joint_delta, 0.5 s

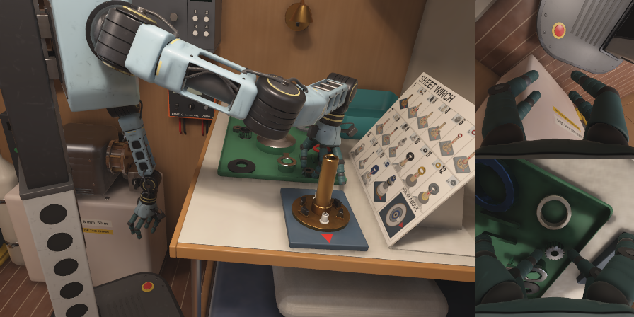R joints 63 41 -69 72 -105 92 -53, 527 -273 901, -14 2 -99, -16 -99 0, 112, tips 19 -92 115, 19 92 115, -19 28 131, -19 -28 131. L joints 16 4 -113 16 -95 25 -127, 159 202 462, -20 2 -98, -90 -40 18, 46, tips 19 31 131, 19 -31 131, -19 -31 131, -19 31 131. Torso joints 753. Base. Camera -74 -879 1358, 45 76 -47, 87 -48 5

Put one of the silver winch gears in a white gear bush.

R497500499499498494499500t500500500m500487500r500513500 L500500500500500500500501t500500500i500500501m500500501r500500501 B500500500
